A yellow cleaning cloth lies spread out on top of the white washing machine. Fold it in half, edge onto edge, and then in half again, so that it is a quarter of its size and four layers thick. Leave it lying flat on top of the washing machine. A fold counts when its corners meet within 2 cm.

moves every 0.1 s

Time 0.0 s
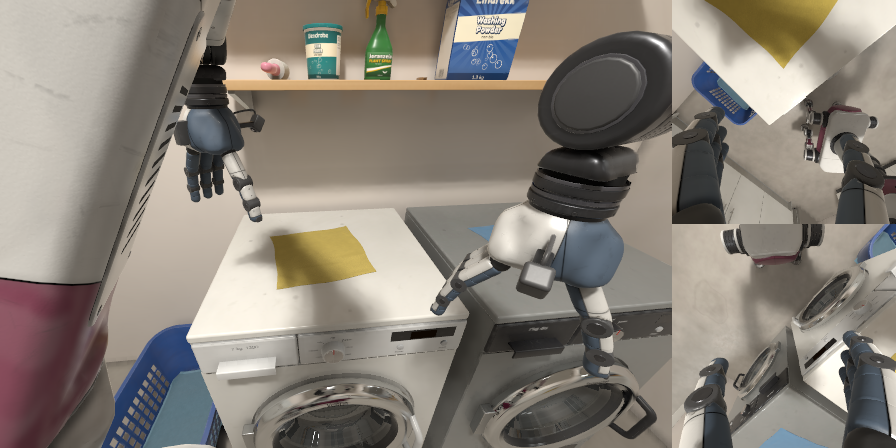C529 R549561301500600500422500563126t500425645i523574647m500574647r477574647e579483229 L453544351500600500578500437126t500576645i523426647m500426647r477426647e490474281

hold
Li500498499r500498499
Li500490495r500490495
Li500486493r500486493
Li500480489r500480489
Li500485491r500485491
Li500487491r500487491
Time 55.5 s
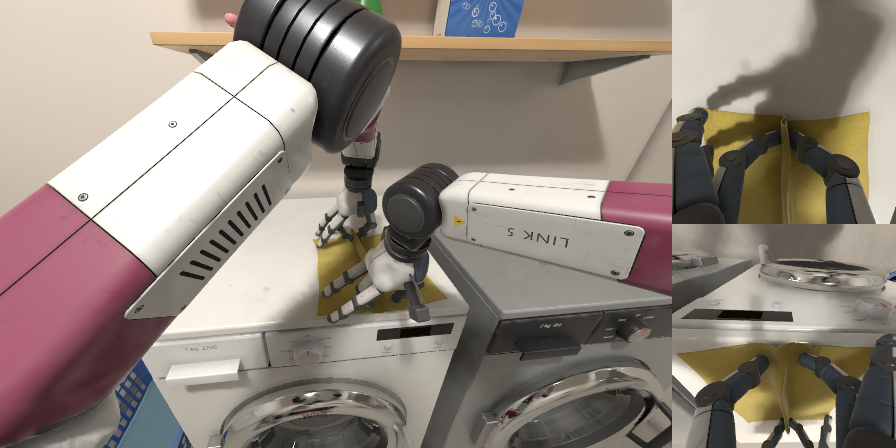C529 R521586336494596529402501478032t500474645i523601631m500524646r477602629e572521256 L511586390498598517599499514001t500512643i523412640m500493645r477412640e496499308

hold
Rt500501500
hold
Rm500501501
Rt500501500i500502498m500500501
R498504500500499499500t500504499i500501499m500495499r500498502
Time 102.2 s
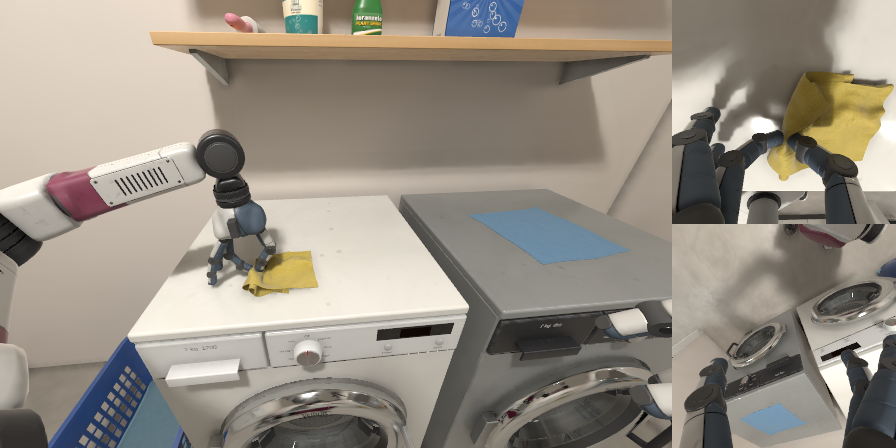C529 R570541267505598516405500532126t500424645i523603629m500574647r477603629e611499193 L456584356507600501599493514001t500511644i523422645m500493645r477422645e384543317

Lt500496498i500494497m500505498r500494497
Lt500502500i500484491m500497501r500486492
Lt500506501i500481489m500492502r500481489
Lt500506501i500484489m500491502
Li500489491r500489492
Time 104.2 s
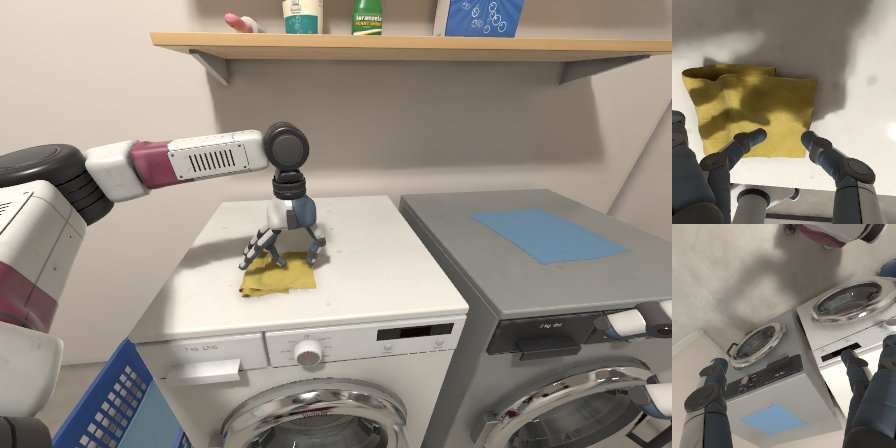C529 R570541267505599516405500532126t500424645i523603629m500574647r477603629e611499193 L478582359500600499599500514039t500529645i523397629m500472647r477398629e404532331

L499500499501500500500
hold
hold
L499507500
L497512500
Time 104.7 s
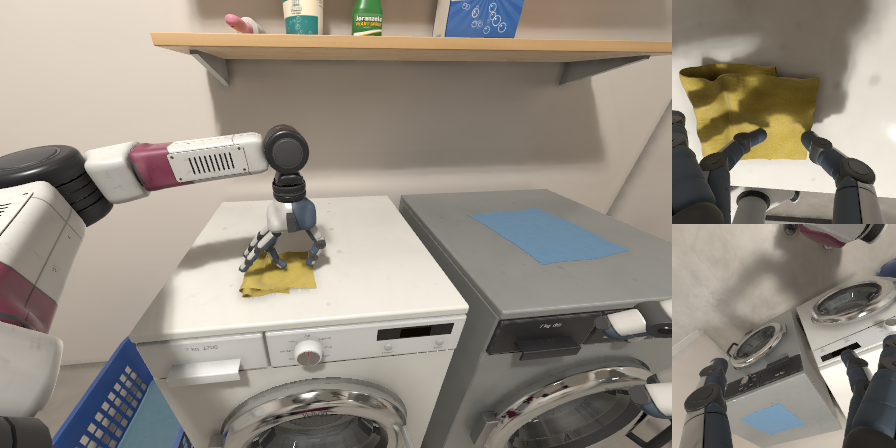C529 R570541267505598516405500532126t500424645i523603629m500574647r477603629e611499193 L478583359500600500599500514039t500529645i523397629m500472647r477398629e404532331

L497513500
L499510500
L501506500
Lt500499500
L499503500t500496499i500502502m500505499r500501501
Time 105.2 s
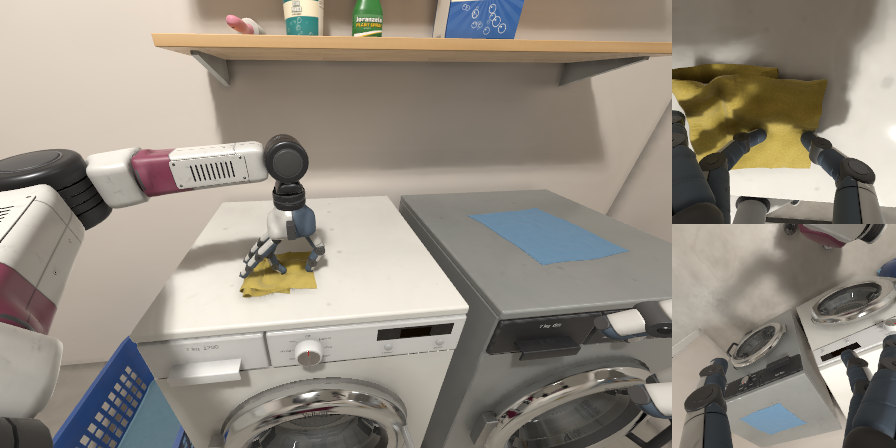C529 R570541267505598517405500532126t500424645i523603629m500574647r477603629e611499193 L478587359500600500599500514038t500528645i523397629m500472646r477398629e404533331

L498504499t500494498i500505504m500509498r500506505
L497503499i500506505
L497503500t500495499i500506505r500506505
L497503500t500496500i500506505m500504500r500506505
L497502500i500506505r500507505
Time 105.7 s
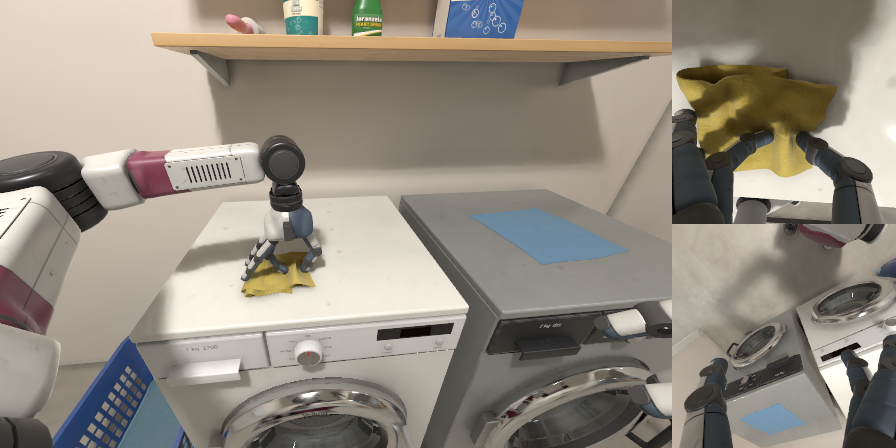C529 R570541267505598517405500532126t500424645i523603629m500574647r477603629e611499193 L476587359500600500599500514023t500522643i523405635m500482644r477405636e402534330

L496502500t500497500i500507505m500503500r500507505
L496503500t500497500i500507504
L496503500t500497500i500505503m500502500r500505503
L496503500t500497500i500505503
L496503500t500497500i500506503m500501500
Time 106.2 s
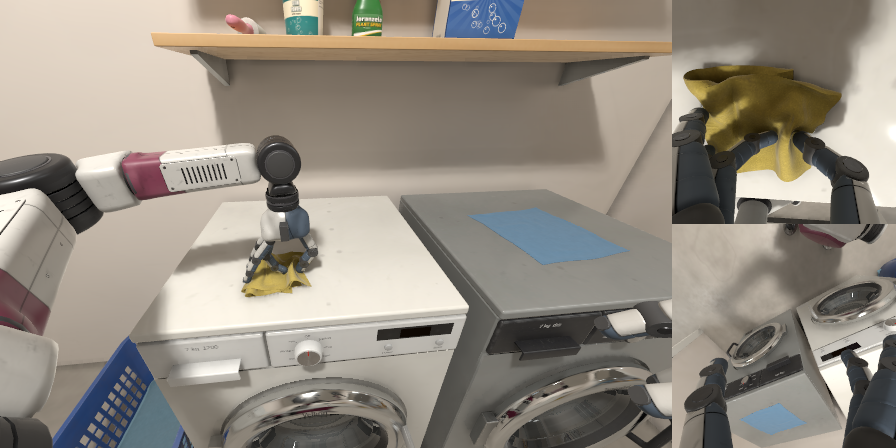C529 R570541267505598517405500532126t500424645i523603629m500574647r477603629e611499193 L475587359501600500599499514015t500519643i523413641m500486644r477413641e401534329

L497502500i500505502m500501500r500503501
L497502499t500498500i500504502r500503501
L497502499m500501501r500503502
L497502500t500498501m500501501r500503501
Lr500502501
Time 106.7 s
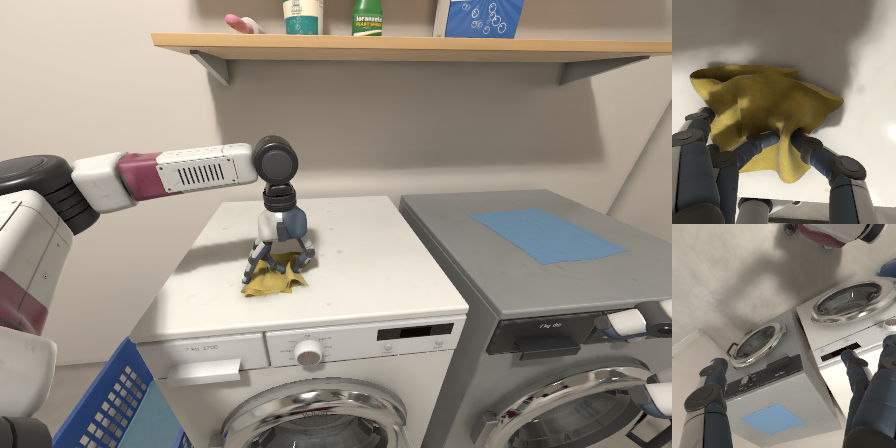C529 R570541267505598517405500532126t500424645i523603629m500574647r477603629e611499193 L474587359500600500599499514010t500516643i523418643m500488644r477417643e400535329

Lt500498500m500501500
Lt500498500m500502500
Lt500498500
Lt500495499i500501500m500505499r500502501
L499501500t500495499i500502501m500506498r500503502
L499500500t500495499i500503501m500506498r500504502
L500499500m500505498
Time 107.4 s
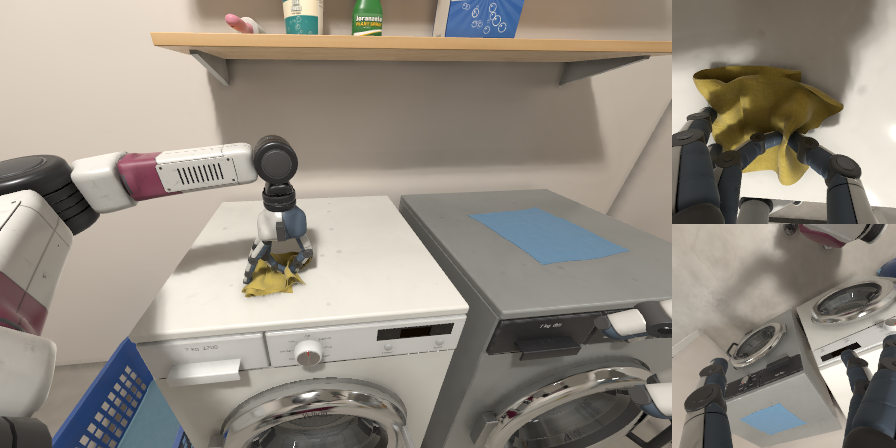C529 R570541267505598516405500532126t500424645i523603629m500574647r477603629e611499193 L473587359500600500599500514002t500512643i523420644m500492643r477420644e400535329

Lt500496499i500502501m500506498
Lt500496499
L500500500i500501501
Lt500495499m500506498r500501501
hold
L502499500m500507498
L504498501t500495498r500501500
L510497502i500501500
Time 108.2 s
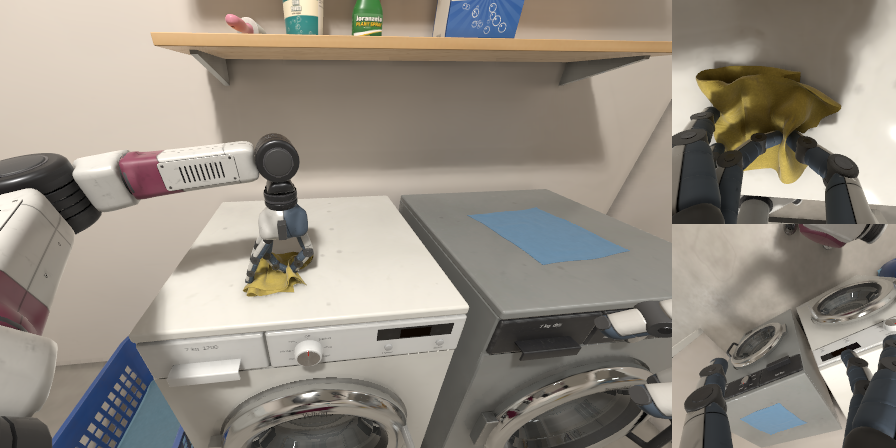C529 R570541267505598517405500532126t500424645i523603629m500574647r477603629e611499193 L474586359500600500599500514001t500511643i523422645m500492644r477422645e401534329

L519497502t500494498m500508497e515489507
L529499503e525471508
L535499505e534458507
L538499506e539460506
L540499506e541471506
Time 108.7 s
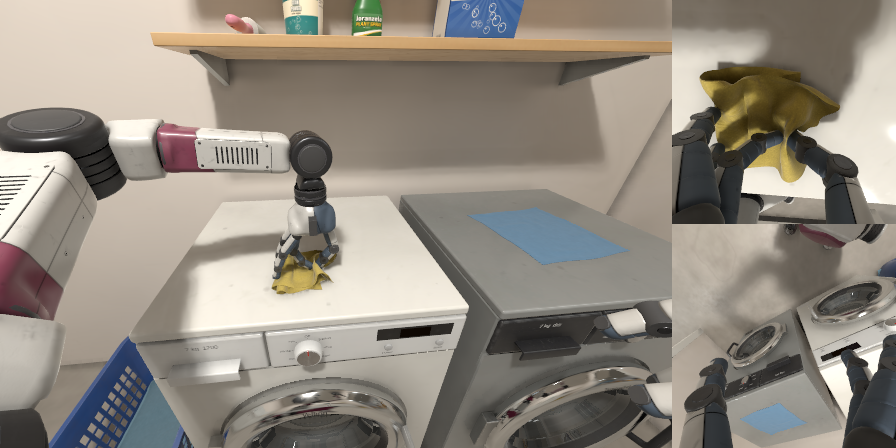C529 R570541267505598517405500532126t500424645i523603629m500574647r477603629e611499193 L489585361500600500599500514001t500511644i523423645m500492645r477422645e415519333

L538500505e539482506
L535499505
L526495503m500509497
L514491501
L502485500
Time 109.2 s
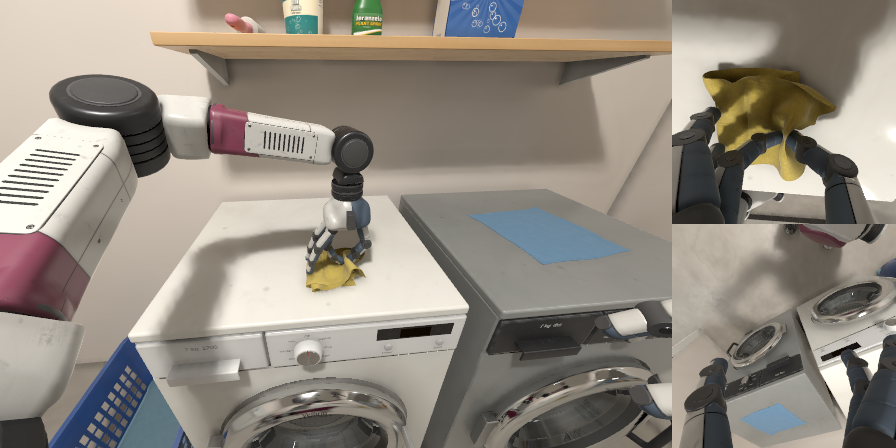C529 R570541267505598517405500532126t500424645i523603629m500574647r477603629e611499193 L505583363500600500599500514001t500511644i523423645m500492645r477422645e431513335

L493479500t500493497
L486476498m500509496
L481476497
L484483498
L492493499
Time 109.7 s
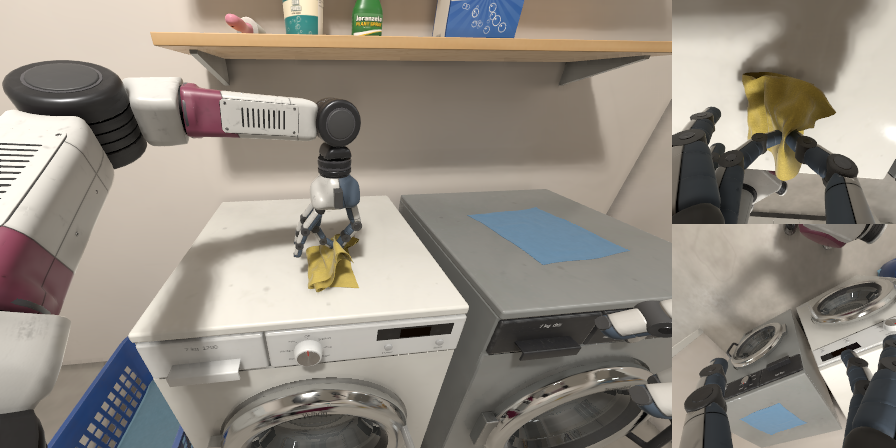C529 R570541267505598517405500532126t500424645i523603629m500574647r477603629e611499193 L498572362501600501599499514001t500511644i523423645m500492645r477422645e424509332

hold
hold
hold
L486493498e485512501
L471487496e470522500
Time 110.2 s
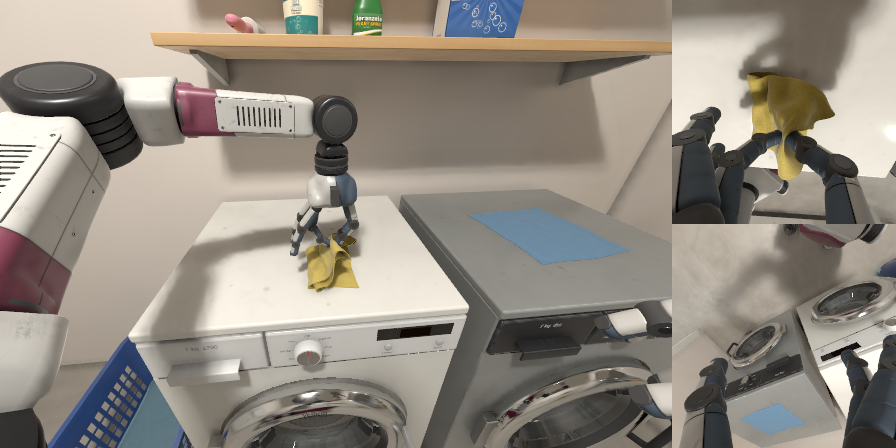C529 R570541267505598517405500532126t500424645i523603629m500574647r477603629e610499193 L495570361500600500599500514001t500511644i523423645m500492645r477422645e421511332

L462489496e463526497
L460494495e464526495
L461503494e465528493
L461511495e466528491
L463519495e469527488
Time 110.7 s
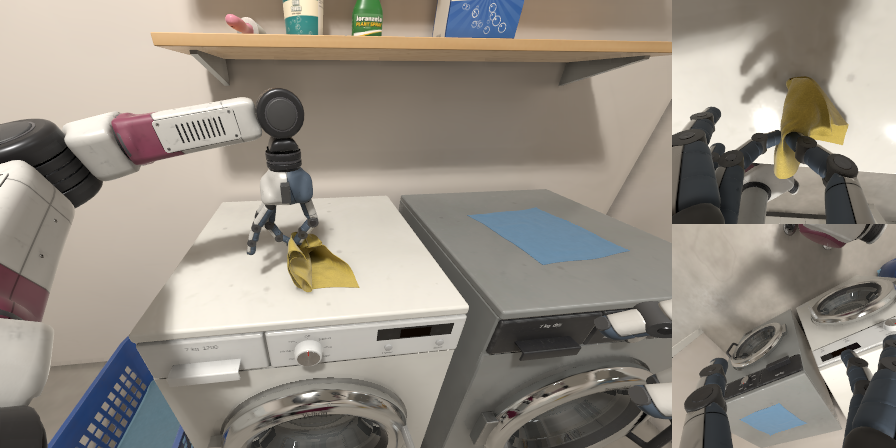C529 R570541267505599516405500532126t500424645i523603629m500574647r477603629e611499193 L475569359501600501599499514001t500511644i523423645m500492645r477422645e403526328

L468523496e472525487
L473524496e478524488
L477524497e481522489
L482521498
L488515498
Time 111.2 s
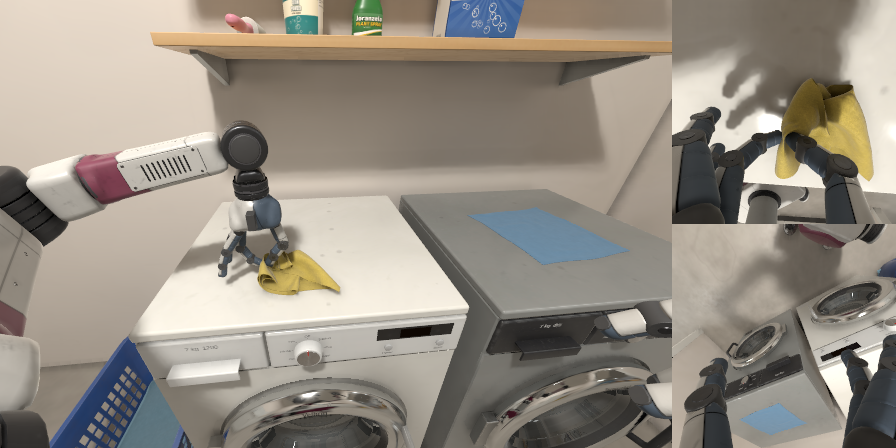C529 R570541267505599516405500532126t500424645i523603629m500574647r477603629e611499193 L461582357500600500599500514001t500511644i523423645m500492645r477422645e391538322

L494508499
hold
hold
hold
hold
hold
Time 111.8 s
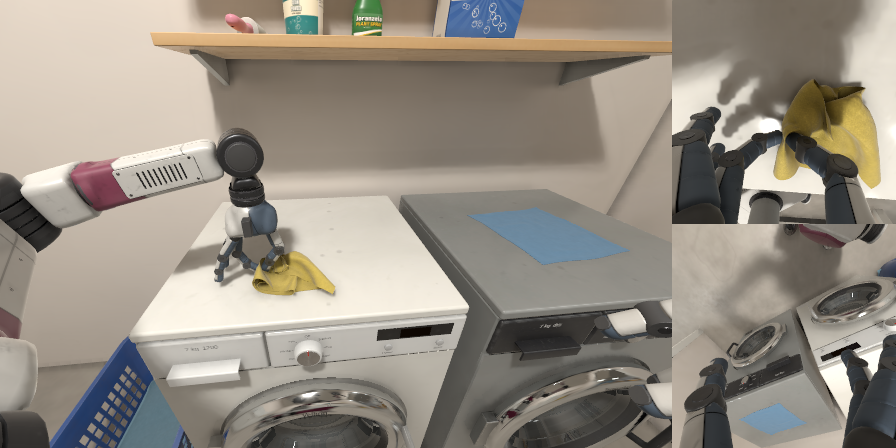C529 R570541267505598516405500532126t500424645i523603629m500574647r477603629e611499193 L460584357500600500599500514001t500511644i523423645m500492645r477422645e389539321

L504493500
L509485501
L515478502
L520475503
L526474503
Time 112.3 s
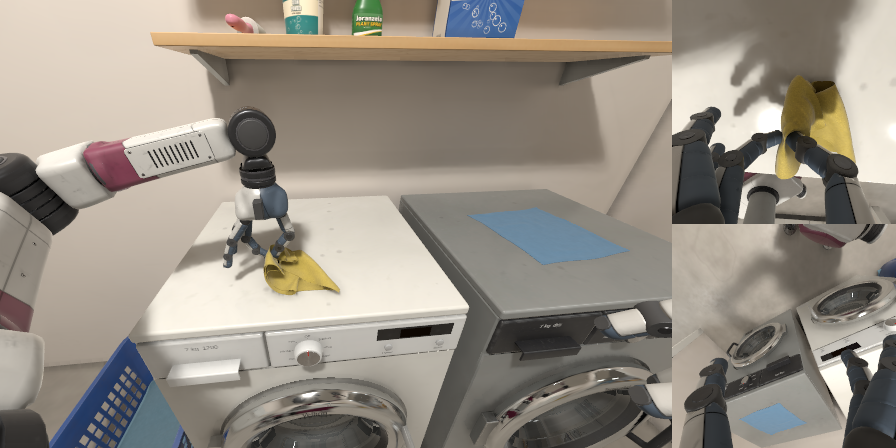C529 R570541267505598516405500532126t500424645i523603629m500574647r477603629e611499193 L467574358500600500599500514001t500511644i523423645m500492645r477422645e395534325

L530475504
L534480505
L537486505
L538495505
L537502505e530480508
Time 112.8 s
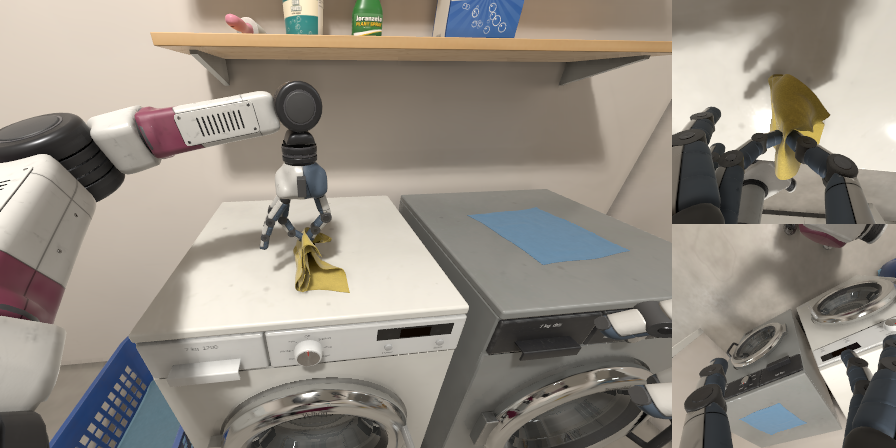C529 R570541267505598516405500532126t500424645i523603629m500574647r477603629e611499193 L485567360500600500599501514001t500511644i523423645m500492645r477422645e411523332

L533510505e528479505
L528513504e524483503
L517510502e514492502
L506504501e505498501
Le499500500
